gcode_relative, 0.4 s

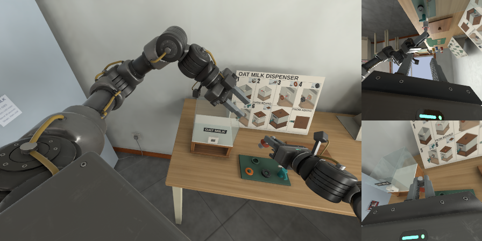R 592 7 204, 62 68 -39, 65 -73 -23, 14. L 538 127 333, 22 -79 -57, 97 9 24, 46. Base. Camera 115 50 655, 56 43 -71, 61 -79 0

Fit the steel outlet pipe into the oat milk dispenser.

T1 G91 G1 X-26.5 Y-2.2 Z76.8 A14.6 B2.3 C-6.2 S0.0
T2 G91 G1 X1.4 Y-18.7 Z-2.0 A-0.6 B3.5 C0.7 S45.7
